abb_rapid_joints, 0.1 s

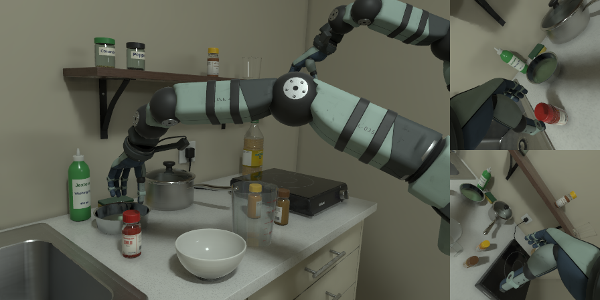R joints 159 -1 48 65 65 -46 -27, 522 -57 1308, 0 0 -100, 100 0 0, 81, tips 13 -10 103, 18 89 104, 3 89 105, -11 90 102. L joints 120 13 -37 46 -44 -27 16, 680 394 1053, 0 0 -100, -100 0 0, 62, tips 13 -2 104, 18 -77 105, 3 -77 105, -10 -77 102. Torso joints 730. Camera 31 805 1290, 66 -73 -17, -74 -67 4
T_ROB_R: MoveAbsJ [159.1,-0.6,48.0,64.8,65.2,-46.3,-26.5], vmax, fine, tool0;
T_ROB_R: g_MoveTo 80.6;
T_ROB_R: Set_thumb [12.5,-10.3,103.3];
T_ROB_R: Set_index [17.8,89.0,104.3];
T_ROB_R: Set_middle [3.3,89.5,105.3];
T_ROB_R: Set_ring [-10.6,89.9,102.2];
T_ROB_L: MoveAbsJ [120.1,12.8,-36.5,46.0,-43.6,-27.2,15.9], vmax, fine, tool0;
T_ROB_L: g_MoveTo 61.8;
T_ROB_L: Set_thumb [12.6,-2.3,104.4];
T_ROB_L: Set_index [17.7,-76.7,105.4];
T_ROB_L: Set_middle [3.4,-76.6,105.2];
T_ROB_L: Set_ring [-10.4,-77.3,102.1];
Set_torso [730.0];

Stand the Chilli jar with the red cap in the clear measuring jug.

T_ROB_L: MoveAbsJ [120.3,12.5,-36.8,46.8,-43.6,-26.7,15.8], vmax, fine, tool0;
T_ROB_L: g_MoveTo 61.9;
T_ROB_L: Set_thumb [12.7,-1.7,104.0];
T_ROB_L: Set_index [17.6,-76.3,105.2];
T_ROB_L: Set_middle [3.4,-76.8,105.3];
T_ROB_L: Set_ring [-10.5,-76.7,102.1];
